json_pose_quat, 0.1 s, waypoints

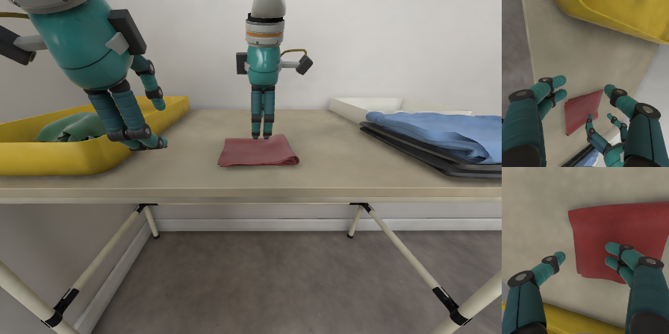R 580 -20 53, 31 0 -95, -95 -1 -31, 59, tips 0 -39 145, 12 37 147, -12 38 146. L 456 145 88, 59 -1 -80, 80 9 59, 55, tips 0 37 146, 12 -36 147, -12 -36 147. Base. Head 0 29. Camera 187 0 155, 88 0 -48, 0 -100 0
{"right": {"position": [0.580, -0.020, 0.053], "rotation": [0.110, -0.701, 0.696, -0.109], "gripper": 0.059, "thumb": [0.000, -0.039, 0.145], "index": [0.012, 0.037, 0.147], "middle": [-0.012, 0.038, 0.146]}, "left": {"position": [0.456, 0.145, 0.088], "rotation": [0.236, 0.640, 0.701, 0.206], "gripper": 0.055, "thumb": [0.000, 0.037, 0.146], "index": [0.012, -0.036, 0.147], "middle": [-0.012, -0.036, 0.147]}, "base": [0.000, 0.000, 0.000], "head": [0.002, 0.500]}

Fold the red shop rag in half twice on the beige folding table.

{"right": {"position": [0.580, -0.020, 0.049], "rotation": [0.110, -0.704, 0.693, -0.108], "gripper": 0.060, "thumb": [0.000, -0.040, 0.146], "index": [0.012, 0.038, 0.147]}, "left": {"position": [0.458, 0.147, 0.088], "rotation": [0.241, 0.646, 0.691, 0.218], "gripper": 0.056}, "head": [0.002, 0.517]}
